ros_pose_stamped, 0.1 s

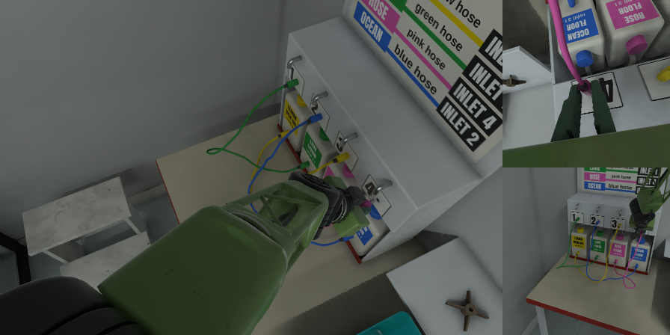R 926 -256 294, 51 -47 -72, 68 73 0, 16. Base. Camera 558 -154 1015, 44 19 -88, 39 -92 -1
pose: {position: {x: 0.9260, y: -0.2558, z: 0.2943}, orientation: {x: 0.340, y: 0.863, z: -0.136, w: 0.349}}
gripper: {position: 0.0165}
base: {forward: 0.0000, left: 0.0000, turn_left: 0.000}

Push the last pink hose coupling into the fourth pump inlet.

pose: {position: {x: 0.9270, y: -0.2574, z: 0.2944}, orientation: {x: 0.340, y: 0.863, z: -0.136, w: 0.349}}
gripper: {position: 0.0000}
base: {forward: -0.0001, left: 0.0000, turn_left: 0.000}
